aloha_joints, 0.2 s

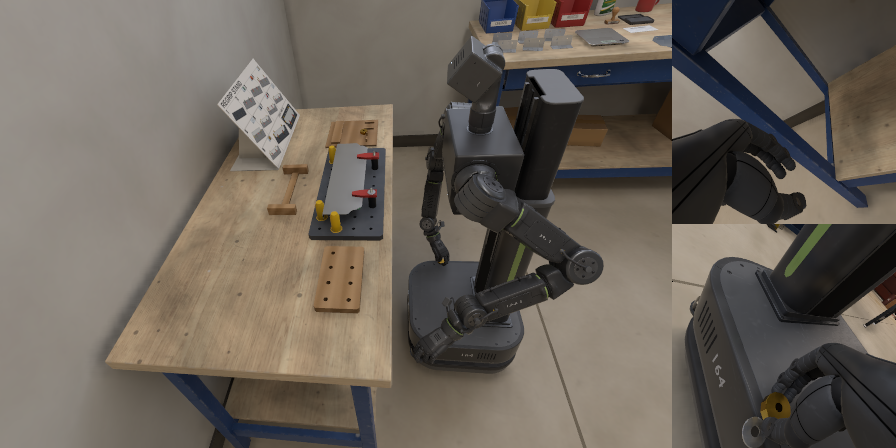R joints 8 36 -92 59 111 -27 -137, 70 -206 266, 0 -1 -100, -57 82 0, 22, tips 13 21 105, 20 55 105, 5 56 105, -8 36 47, -18 35 43. L joints -61 8 31 130 14 -31 23, 193 423 564, 15 9 -99, -85 -50 -17, 22, tips 13 -22 104, 20 -57 105, 5 -57 105, -8 -34 55, -18 -33 50. Torso joints 523. Base. Camera 273 950 1593, 17 -72 -68, -99 -13 -11
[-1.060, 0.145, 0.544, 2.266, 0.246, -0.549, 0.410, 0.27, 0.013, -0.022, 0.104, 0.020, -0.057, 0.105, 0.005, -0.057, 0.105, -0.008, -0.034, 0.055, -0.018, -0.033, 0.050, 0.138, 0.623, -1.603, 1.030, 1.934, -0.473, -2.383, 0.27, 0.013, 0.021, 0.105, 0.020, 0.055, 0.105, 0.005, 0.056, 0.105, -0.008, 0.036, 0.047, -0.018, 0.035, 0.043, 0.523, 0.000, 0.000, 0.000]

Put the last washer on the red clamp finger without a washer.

[-1.060, 0.145, 0.544, 2.266, 0.245, -0.549, 0.410, 0.27, 0.013, -0.022, 0.105, 0.020, -0.056, 0.105, 0.005, -0.057, 0.106, -0.009, -0.034, 0.055, -0.018, -0.033, 0.049, 0.133, 0.617, -1.592, 1.013, 1.941, -0.481, -2.401, 0.09, 0.014, 0.034, 0.101, 0.019, 0.049, 0.104, 0.005, 0.049, 0.102, -0.009, 0.035, 0.047, -0.018, 0.035, 0.043, 0.523, 0.000, 0.000, 0.000]
